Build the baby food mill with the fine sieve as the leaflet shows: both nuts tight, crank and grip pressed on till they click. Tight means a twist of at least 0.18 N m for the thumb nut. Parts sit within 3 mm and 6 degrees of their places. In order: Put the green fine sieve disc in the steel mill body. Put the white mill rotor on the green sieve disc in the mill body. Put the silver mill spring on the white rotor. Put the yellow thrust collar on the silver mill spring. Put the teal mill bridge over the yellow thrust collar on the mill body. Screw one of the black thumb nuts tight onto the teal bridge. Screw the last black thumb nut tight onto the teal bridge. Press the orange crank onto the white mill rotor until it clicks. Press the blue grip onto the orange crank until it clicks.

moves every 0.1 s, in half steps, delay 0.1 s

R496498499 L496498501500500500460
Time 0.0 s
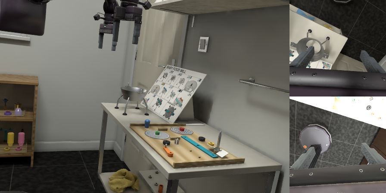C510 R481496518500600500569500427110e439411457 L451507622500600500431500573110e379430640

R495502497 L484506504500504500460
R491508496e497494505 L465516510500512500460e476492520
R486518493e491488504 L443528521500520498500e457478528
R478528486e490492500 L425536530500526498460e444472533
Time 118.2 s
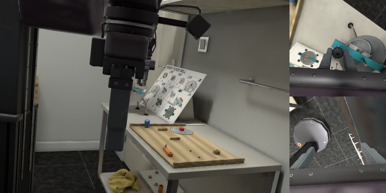C510 R495527344500600500503500400110e441409325 L503545594500600500426500567026e445433572

L498510498
L498510498
L498508498
L498508498
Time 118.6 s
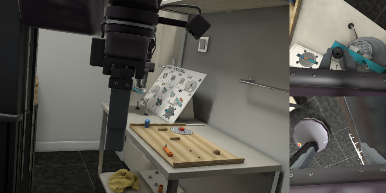C510 R495527344500600500503500400110e441409325 L503548594500600500426500567026e446434572

L500508498
L500510500
L498510498
L498510498
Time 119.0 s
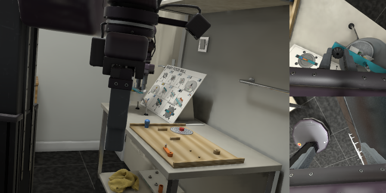C510 R495527344500600500503500400110e441409325 L503550594500600500426500567026e447436573

hold
hold
hold
L498498498500544500500
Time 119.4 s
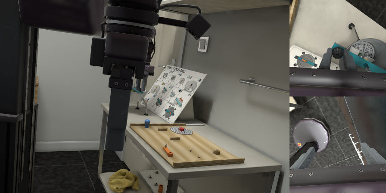C510 R495527344500600500503500400110e441409325 L503552594500600500426500567026e447436573

L498498498500590500500
L498498498500606500500
L498498498500608502500
L498498498500606500500
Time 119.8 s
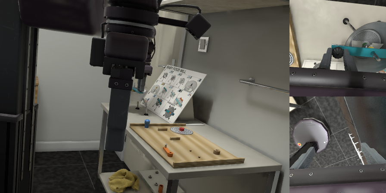C510 R495527344500600500503500400110e441409325 L503552594500600500471500596026e448435573

L498498498500606500500
L500498498500606500500
L500498498500606500500
L497498497500608500500
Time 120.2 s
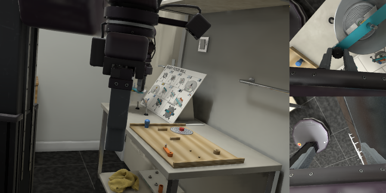C510 R495527344500600500503500400110e441409325 L503552594500600500550500586026e449434573

L497498497500608500500
L497498497500606500500
L497498497500606500500
L497498497500608500500
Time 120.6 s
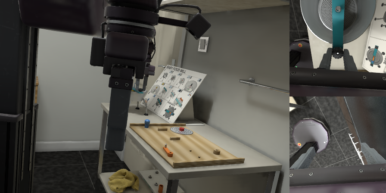C510 R495527344500600500503500400110e441409325 L503552594500600500598500522026e451432572

L497498497500608500500
L497498497500606500500
L497498497500606500500
L497498497500608500500
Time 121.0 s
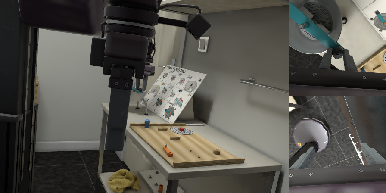C510 R495527344500600500503500400110e441409325 L503552594500600501583500444026e453429572

L497498497500608500500e512492497
L497498497500606500500
L497498497500606500500
L498500498500608502500
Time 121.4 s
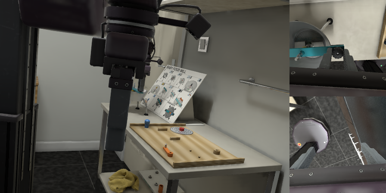C510 R495527344500600500503500400110e441409325 L503552594501600500515500401026e456426571

L498500498500608502500
L498500498500606500500
L498500498500600500514
L498500498500562500507
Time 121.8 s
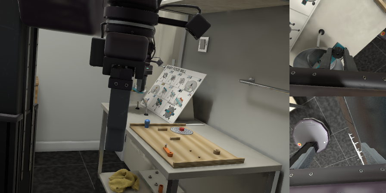C510 R495527343500600500503500400110e441409325 L503552594500600500438500422026e461423569

hold
L498500498500502500500
hold
hold
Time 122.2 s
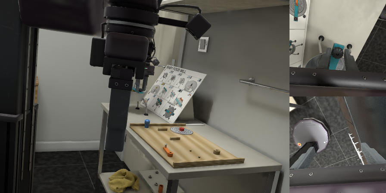C510 R495527344500600500503500400110e441409325 L503552594500600500419500442030e464422568

L498496498500492500500
L498496498500456500500
L498498498500418500500
L498500500500402500500
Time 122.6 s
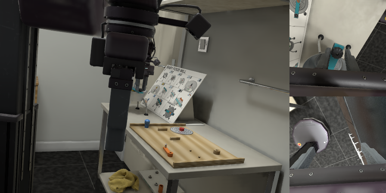C510 R495527343500600500503500400110e441409325 L503552593500600500428500431033e462422569

L498498500502398500500
L498498500502398500500
L498498498500400498500
L498498498500400500500
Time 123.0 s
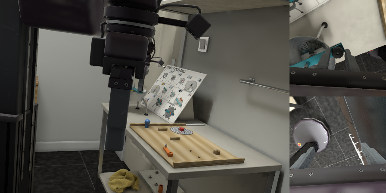C510 R495527344500600500503500400110e441409325 L503552594500600500496500400033e457426571

L499498496500400500500
L500500498500398500500
L498498498500400500500
L498498498500400500500
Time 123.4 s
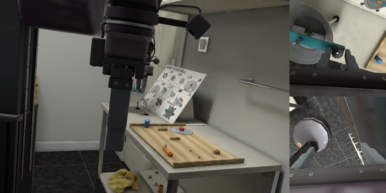C510 R495527344500600500503500400110e441409325 L503552593500600500567500426033e454429572

L498498498502398500500
L498498498502398500500
L498498498500400500500
L498500498500400500500
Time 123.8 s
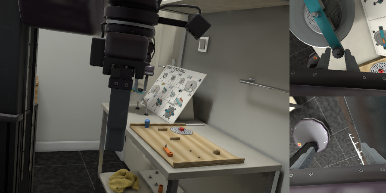C510 R495527344500600500503500400110e441409325 L503552593500600501600500495033e451431572

L500500498500400500500
L500498500500398500500
L498498500500398500500
L498498498500400500500
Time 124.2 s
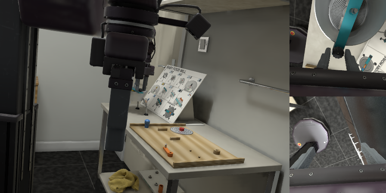C510 R495527344500600500503500400110e441409325 L503552593500600501581500559033e450434572

L498498498500400500500
L498498498500398500500
L498498498500398500500
L500498498500398500500
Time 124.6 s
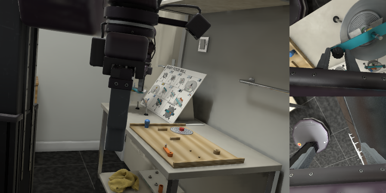C510 R495527344500600500503500400110e441409325 L503552593499600500507500600033e449435573

L498498498500400500500
L498498500500400500500
L498498500500406500500
L498498498502442500500
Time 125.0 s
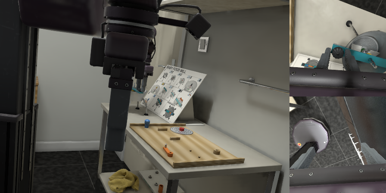C510 R495527344500600500503500400110e441409325 L503552594499600500435500576033e448436573

L498498498502480500500
hold
L498500498500500498488
hold
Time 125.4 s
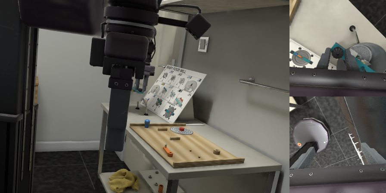C510 R495527344500600500503500400110e441409325 L503552594499600501417499556033e447437573

L498498498500502500500
hold
hold
hold
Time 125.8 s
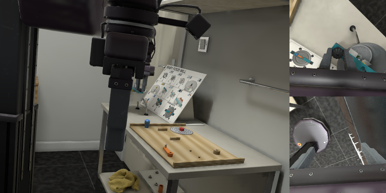C510 R495527344500600500503500400110e441409325 L503552594500600500418500557026e447437573

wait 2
L498498498500542500500
L500498498500586500500
L500498498500600500500
L500498498500602500500
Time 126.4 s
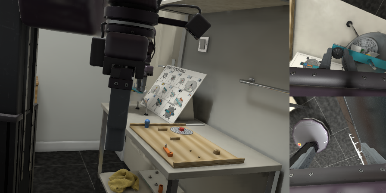C510 R495527344500600500503500400110e441409325 L503552594500600500448500585026e448436573

L500498498500602500500
L500498498500600500500
L500498498500600500500
L500498498500602500500
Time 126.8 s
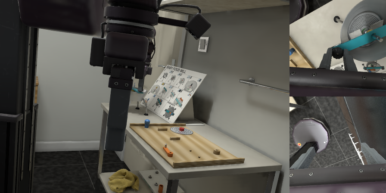C510 R495527344500600500503500400110e441409325 L503552594500600500522500597026e449435573

L499498496500602500500
L499498496500602500500
L499498496500602500500
L497498497500600500500e502496500
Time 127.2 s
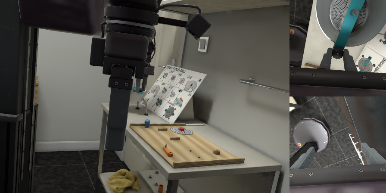C510 R495527344500600500503500400110e441409325 L503552594500600500585500553026e450433572

L497498497500600500500
L497498497500602498500
L497498497500602498500
L497498497500600500500
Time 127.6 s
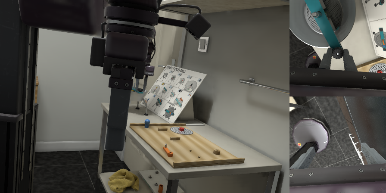C510 R495527344500600500503500400110e441409325 L503552594500600500598500478026e452432572

L497498497500602500500
L497498497500602500500
L497498497500600500500
L497498497500602500500
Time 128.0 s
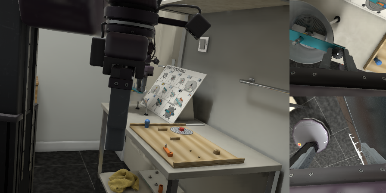C510 R495527344500600500503500400110e441409325 L503552594500600501555501416026e454429572

L497498497500602500500
L497498497500600500500
L495498497498600500500
L496500499498602500500
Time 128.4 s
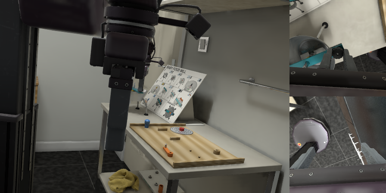C510 R495527344500600500503500400110e441409325 L503552594500600501480501402026e457426571

L496500499500602500500
L496500499500594500515
L498500498500558500508
hold
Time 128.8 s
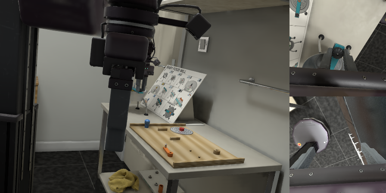C510 R495527343500600500503500400110e441409325 L503552593501600500421501439026e462422569

hold
hold
hold
L498496500500492500500
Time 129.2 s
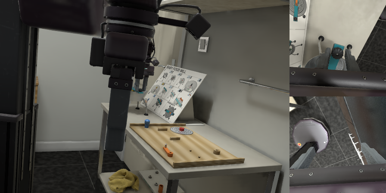C510 R495527344500600500503500400110e441409325 L503553593500600500419500442034e463422569

L498496500500458500500
L498498498500420500500
L498498498500402500500
L498498498500398500500
